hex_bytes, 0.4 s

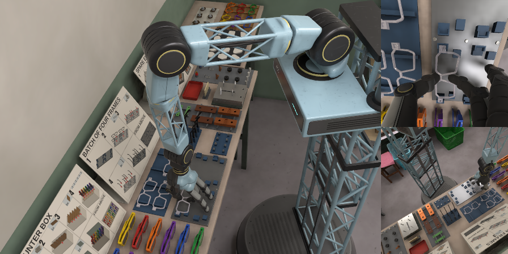R -116 1356 956, 0 100 0, 96 0 -28, 18, tips 0 -23 175, 30 100 174, 0 19 178, -30 100 174. Camera 1390, -5 71 71, 100 7 0

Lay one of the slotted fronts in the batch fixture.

7F67FF80A800800800E718007CB80D8007FF7FC80084D8238007FF7FC
